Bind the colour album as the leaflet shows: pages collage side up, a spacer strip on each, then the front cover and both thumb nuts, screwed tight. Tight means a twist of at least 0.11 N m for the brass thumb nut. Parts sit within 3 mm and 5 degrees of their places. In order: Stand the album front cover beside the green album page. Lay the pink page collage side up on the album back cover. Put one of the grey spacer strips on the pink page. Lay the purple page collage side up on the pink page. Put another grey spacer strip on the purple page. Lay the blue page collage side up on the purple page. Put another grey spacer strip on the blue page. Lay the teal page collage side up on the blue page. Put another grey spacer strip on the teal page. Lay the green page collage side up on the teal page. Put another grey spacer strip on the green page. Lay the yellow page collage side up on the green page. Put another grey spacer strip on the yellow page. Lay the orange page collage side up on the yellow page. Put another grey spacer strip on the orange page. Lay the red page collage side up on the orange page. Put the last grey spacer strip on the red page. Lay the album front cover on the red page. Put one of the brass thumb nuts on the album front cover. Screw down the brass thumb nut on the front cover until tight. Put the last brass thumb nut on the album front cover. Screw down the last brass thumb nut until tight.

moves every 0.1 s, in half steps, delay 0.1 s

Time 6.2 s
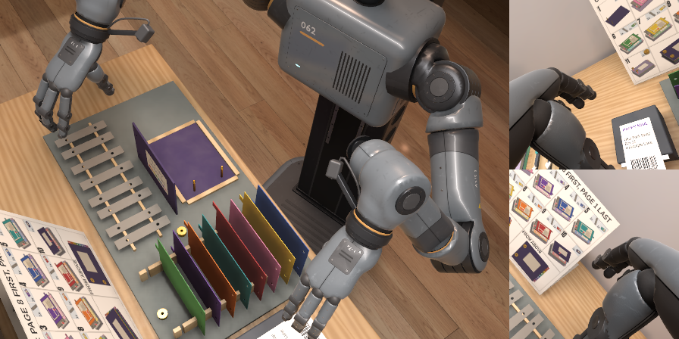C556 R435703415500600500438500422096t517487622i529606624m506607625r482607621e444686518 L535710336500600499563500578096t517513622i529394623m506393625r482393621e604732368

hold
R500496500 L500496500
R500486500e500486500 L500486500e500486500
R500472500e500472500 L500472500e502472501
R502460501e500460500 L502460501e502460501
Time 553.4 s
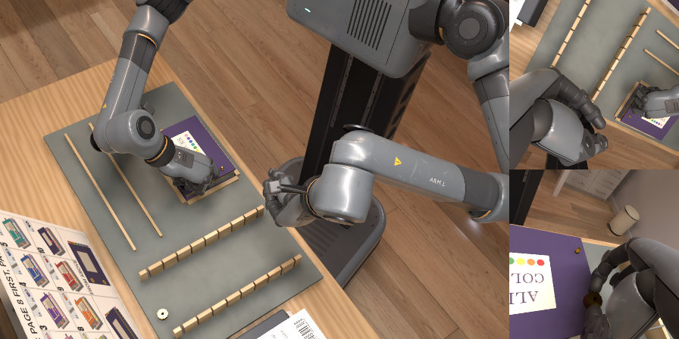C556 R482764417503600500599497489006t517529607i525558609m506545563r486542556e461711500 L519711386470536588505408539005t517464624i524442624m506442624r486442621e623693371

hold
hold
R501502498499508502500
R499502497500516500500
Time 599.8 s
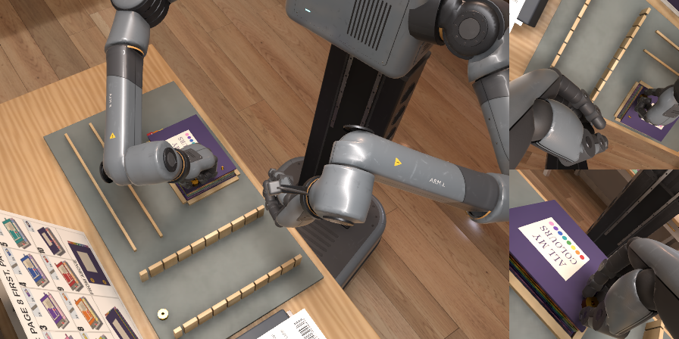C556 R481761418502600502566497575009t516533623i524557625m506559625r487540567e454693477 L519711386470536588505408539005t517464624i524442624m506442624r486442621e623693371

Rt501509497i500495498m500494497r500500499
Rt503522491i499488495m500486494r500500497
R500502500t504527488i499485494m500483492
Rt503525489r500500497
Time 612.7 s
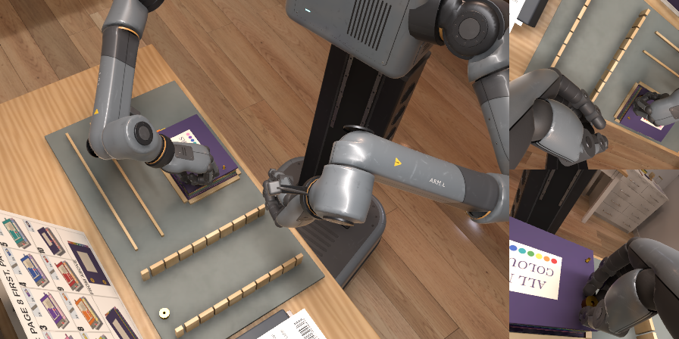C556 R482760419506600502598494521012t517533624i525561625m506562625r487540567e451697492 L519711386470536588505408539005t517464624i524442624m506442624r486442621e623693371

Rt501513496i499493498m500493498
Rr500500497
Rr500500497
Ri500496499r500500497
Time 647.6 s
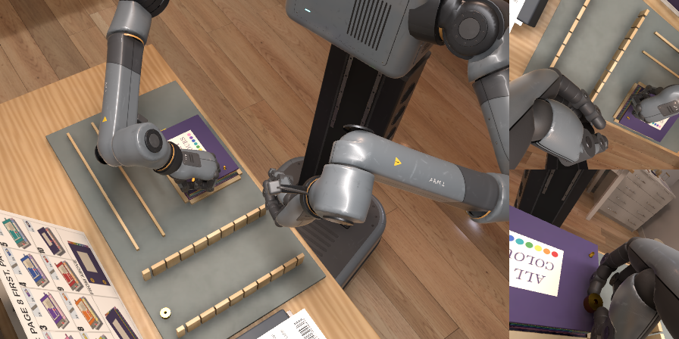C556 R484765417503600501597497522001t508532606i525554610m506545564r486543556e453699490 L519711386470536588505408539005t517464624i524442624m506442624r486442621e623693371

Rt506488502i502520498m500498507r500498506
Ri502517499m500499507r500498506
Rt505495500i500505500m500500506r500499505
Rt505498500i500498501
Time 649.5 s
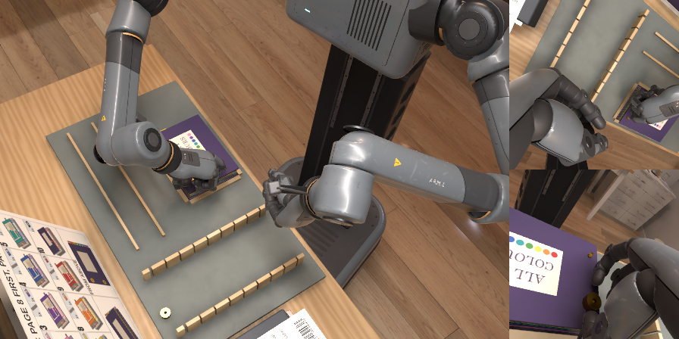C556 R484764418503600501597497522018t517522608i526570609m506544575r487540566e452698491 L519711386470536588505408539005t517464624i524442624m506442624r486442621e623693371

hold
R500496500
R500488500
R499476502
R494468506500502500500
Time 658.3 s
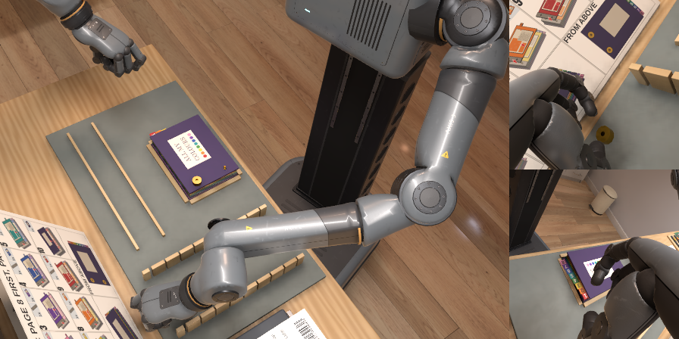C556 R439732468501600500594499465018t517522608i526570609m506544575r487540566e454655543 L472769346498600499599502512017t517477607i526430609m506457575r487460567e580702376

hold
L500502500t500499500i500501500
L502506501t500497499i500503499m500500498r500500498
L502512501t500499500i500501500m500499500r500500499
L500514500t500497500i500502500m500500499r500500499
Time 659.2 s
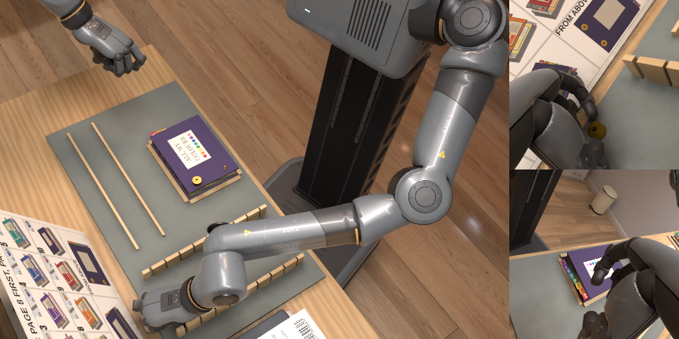C556 R439732468501600500594499465018t517522608i526570609m506544575r487540566e454655543 L472773347498600499599502512015t517476607i526432609m506456575r487460566e579703377

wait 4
Lt500499501
hold
hold
hold
L499502497
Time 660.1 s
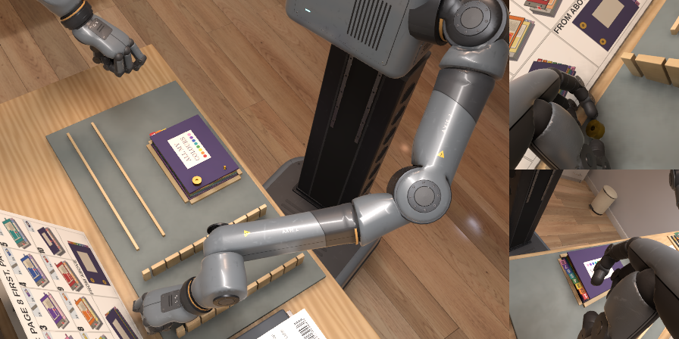C556 R439732468501600500594499465018t517522608i526570609m506544575r487540566e454655543 L472774347498600499599502512014t518475608i526432609m506456575r487460567e578703377

hold
L499502497
hold
Lt499500500
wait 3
Lt499498500i500502500
Lt500495500i500505500
hold
Li499505500
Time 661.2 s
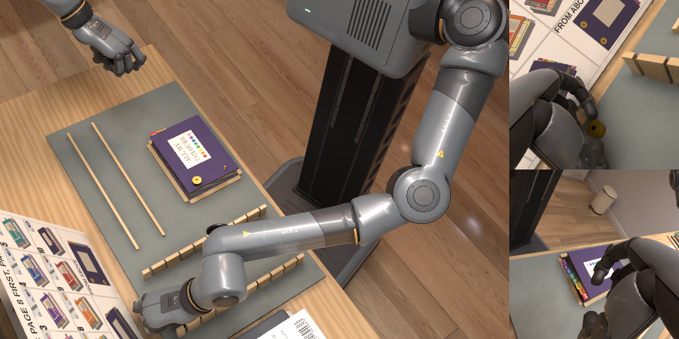C556 R439732468501600500594499465018t517522608i526570609m506544575r487540566e454655543 L472774346498600499599502512012t517474607i526434609m506456575r487460567e578703377

Li500505500
Lt500498500i500505500
Lt500497500i500506500
Lt500496500i500506499
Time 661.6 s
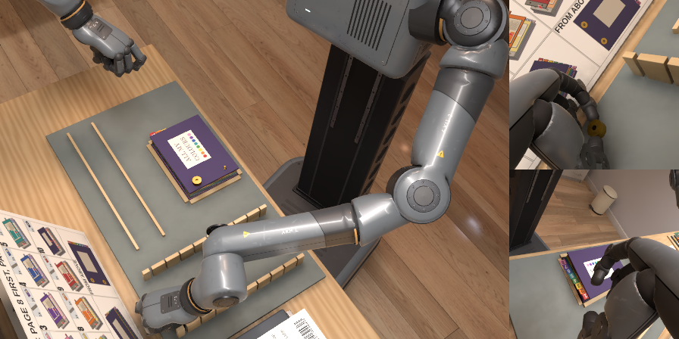C556 R439732468501600500594499465018t517522608i526570609m506544575r487540566e454655543 L472774346498600499599503512008t517472608i525439610m506456575r487460567e578703377

Lt500495500i499507499
Lt501498499i500503498
Lt501495498i500505497m500500497r500500497
Li500505497
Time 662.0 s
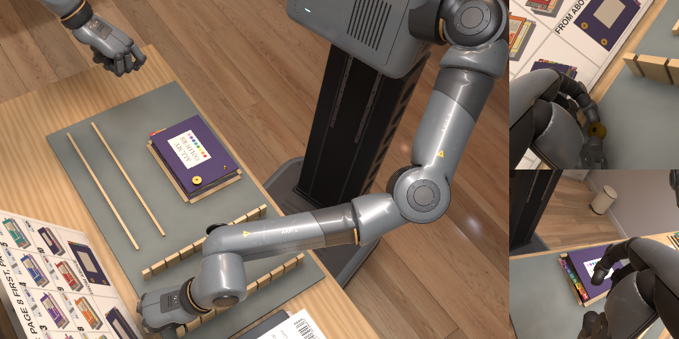C556 R440732468501600500594499465018t517522608i526570609m506544575r487540566e454655543 L472774346498600499599503512005t517471608i525442610m506456575r487460567e578703377

Lm500500497r500500497
Lm500500497r500500497
Lm500500497r500500497
L500500500m500500497r500500497
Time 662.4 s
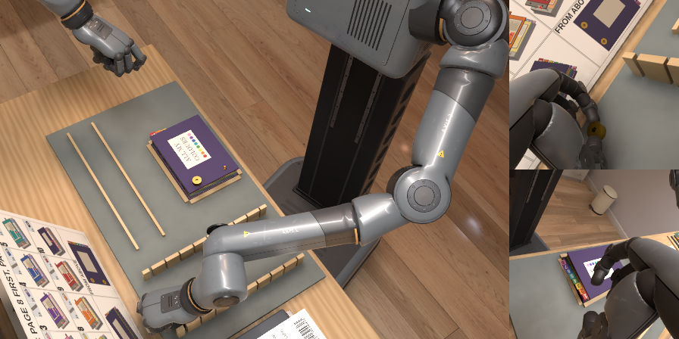C556 R440732468501600500594499465018t517522608i526570609m506544575r487540566e454655543 L472774346498600499599503512005t517471608i525442609m506456570r487460562e578703377

L500496500m500500497r500500497
L501492498m500500497r500499498
L501486498
L500482500
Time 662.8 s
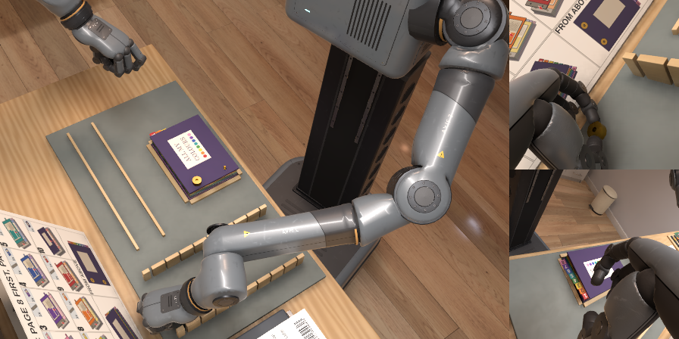C556 R439732467501600500594499465018t517522608i526570609m506544575r487540566e454655543 L472773346498600499599502512005t517471608i525442610m506456567r487459559e579703377

L500480500
L500478500
L498478499
L497472501e507486488
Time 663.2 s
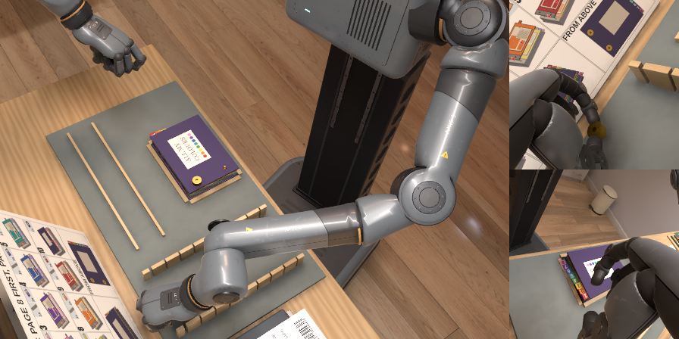C556 R439732468501600500594499465018t517522608i526570609m506544575r487540566e454655543 L472769346498600499599502512005t517471608i525442610m506456566r487459559e580702376

L500464500
L502460504500498500500
L502460508
L508468523500492500500
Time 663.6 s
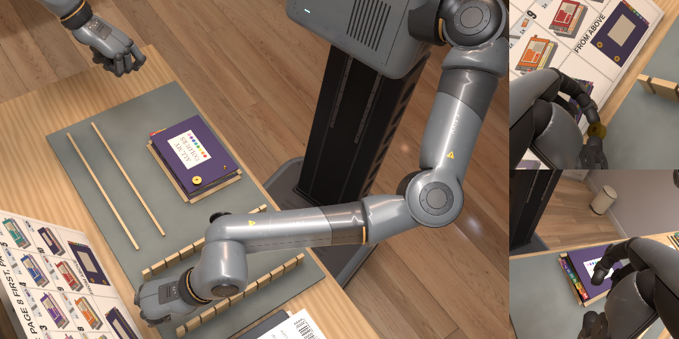C556 R439732467501600500594499465018t517522608i526570609m506544575r487540566e454655543 L472761347497600499599503513005t517471608i525442610m506456566r487459559e583699373

L512478539501484498500
L520490555501478498500
L522492567500476500500
L525496574500474500500
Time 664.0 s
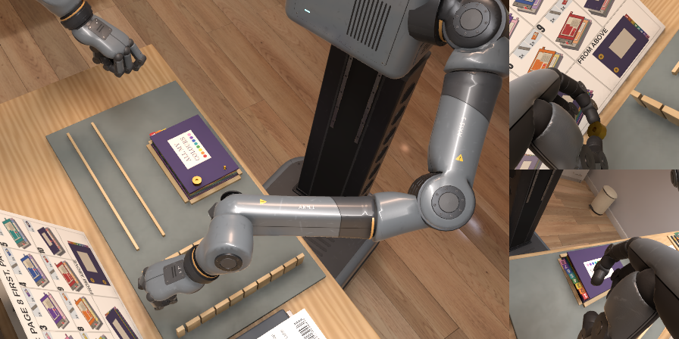C556 R439732467501600500594499465018t517522608i526570609m506544575r487540566e454655543 L475757356498600499597502526005t517471608i525442610m506456566r487459559e590704375

L522496575500472500500
L521496576500472500500
L521496576500472500500
L524498576501472498500
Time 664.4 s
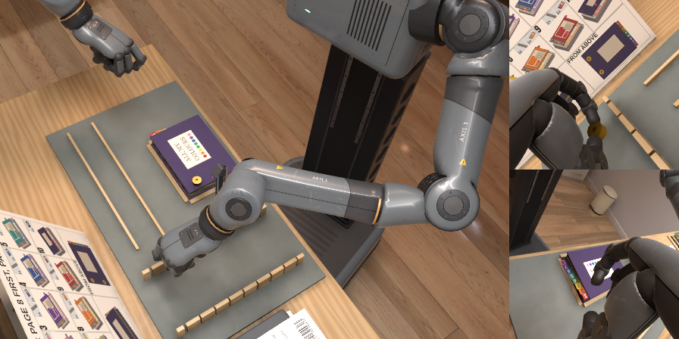C556 R439732468501600500594499465018t517522608i526570609m506544575r487540566e454655543 L479756370498600498590503543004t517471608i525442610m506456566r487459559e593711379

L522498575501472498500e501528531
L523496573500472500500
L525496574500474500500
L527496575499474497500
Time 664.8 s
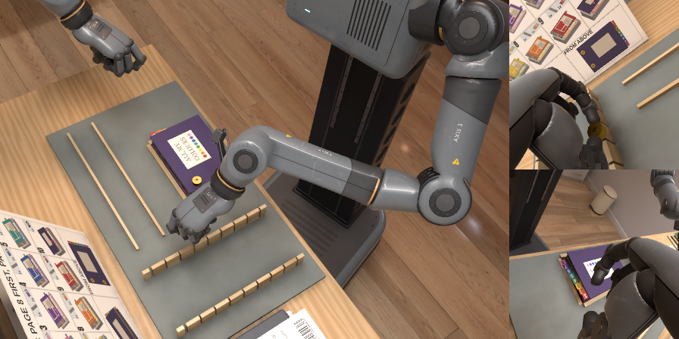C556 R439732468501600500594499465018t517522608i526570609m506544575r487540566e454655543 L485755386497600498579503561004t517471608i525442610m506456566r487459559e594718387

L524496576499472497500
L524496576501472498500
L523498573501474498500e484522541
L522502567499478497500e484518537
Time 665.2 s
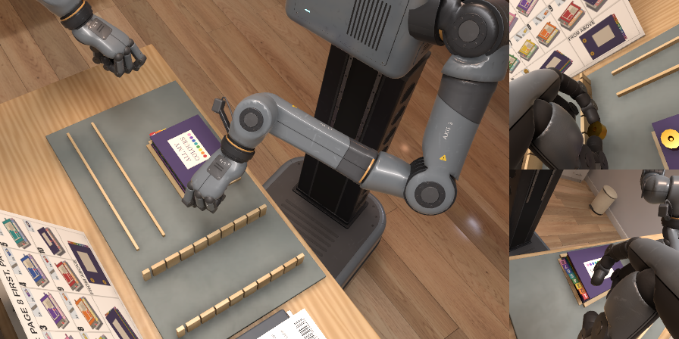C556 R439732468501600500594499465018t517522608i526570609m506544575r487540566e454655543 L490754402498600498565503576004t517471608i525442610m506456566r487459559e593724396

L519506559499482497500e486516536
L516510553501486498500e490514534
L516512548500488500500
L517514547500488500500
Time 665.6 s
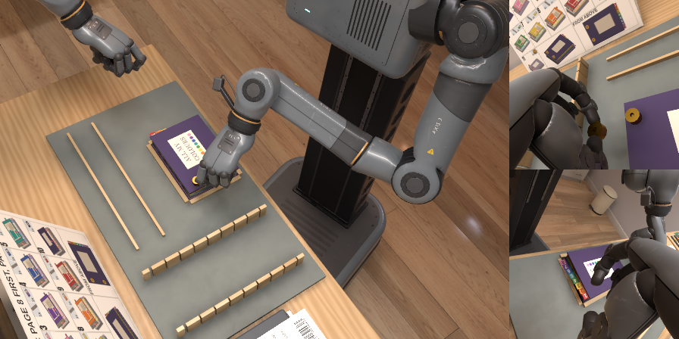C556 R439732468501600500594499465018t517522608i526570609m506544575r487540566e454655543 L495755417499600498552502585004t517471608i525442610m506456566r487459559e590728406

L517514544501488498500
L513512535501490498500
L510512524500492500500
L506514513
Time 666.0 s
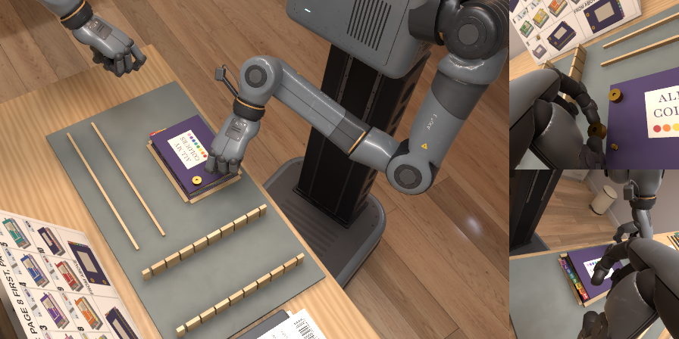C556 R439732468501600500594499465018t517522608i526570609m506544575r487540566e454655543 L498758425499600498545502589004t517471608i525442610m506456566r487459559e590731411

L502516504
L501514498
L501508498
L500504500
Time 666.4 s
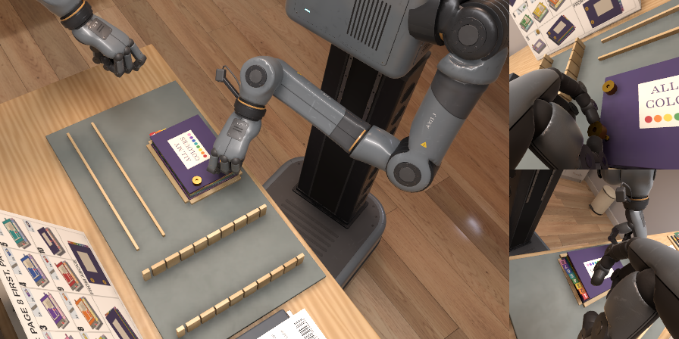C556 R439732467501600500594499465018t517522608i526570609m506544575r487540566e454655543 L499761426499600498544502590004t517471608i525442610m506456566r487459559e590731412

hold
hold
hold
L502500501
L503504499
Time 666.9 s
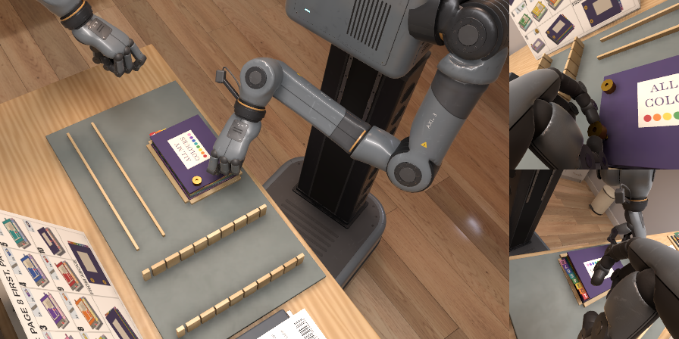C556 R439732468501600500594499465018t517522608i526570609m506544575r487540566e454655543 L498761426499600498544502590004t517471608i525442610m506456566r487459559e590731412

L503506499
L502506501
L500504500
L500504500
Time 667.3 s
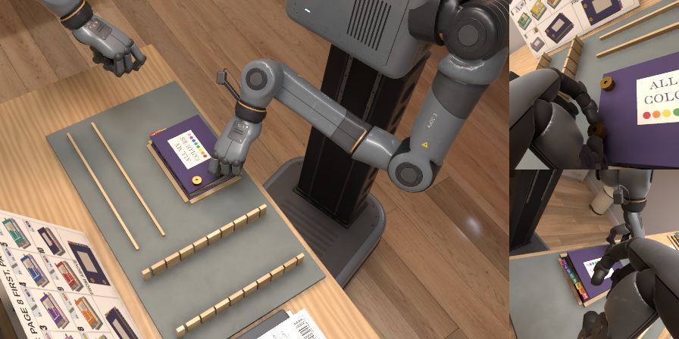C556 R439732468501600500594499465018t517522608i526570609m506544575r487540566e454655543 L499762426499600498544502590004t517471608i525442610m506456566r487459559e591731412

hold
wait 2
L501500498
L499500497
L498502499
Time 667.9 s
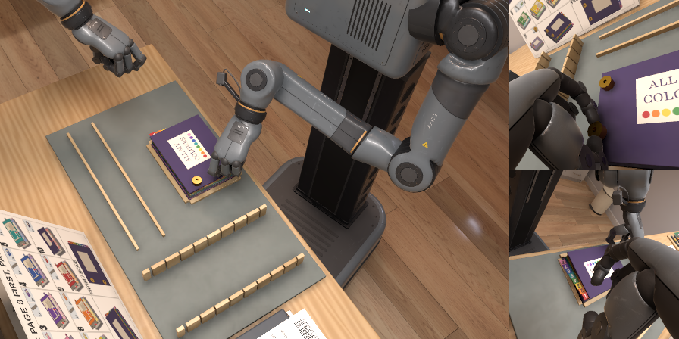C556 R439732468501600500594499465018t517522608i526570609m506544575r487540566e454655543 L499763426499600498544502590004t517471608i525442610m506456566r487459559e591731412

L498502499
Lt500495498m500499499r500499499
hold
Lt501495498
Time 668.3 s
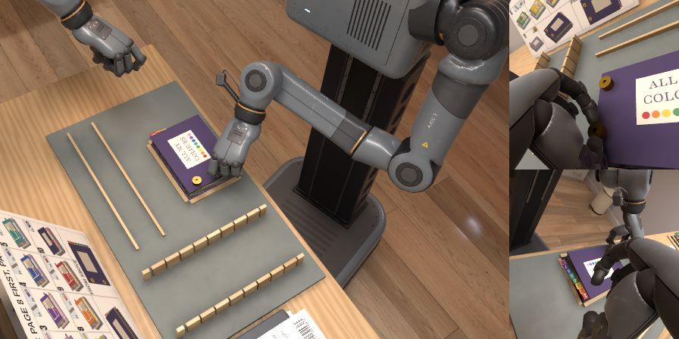C556 R439732468501600500594499465018t517522608i526570609m506544575r487540566e454655543 L499763426499600498544502590005t516471608i525443609m506455565r487458558e591731412

hold
hold
hold
hold
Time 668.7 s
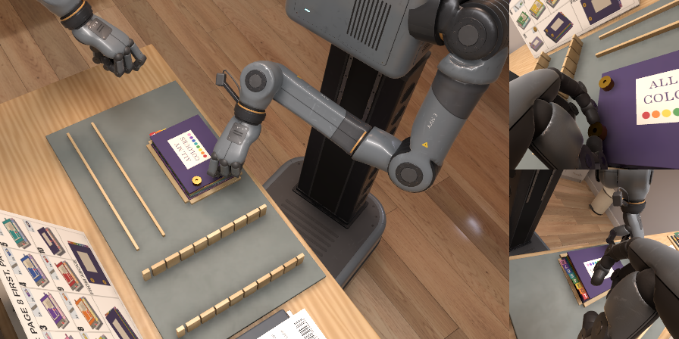C556 R439732468501600500594499465018t517522608i526570609m506544575r487540566e454655543 L499763426499600498544502590005t516471608i525443609m506455565r487458558e591731412

L500502500
hold
L500502500
L500502500
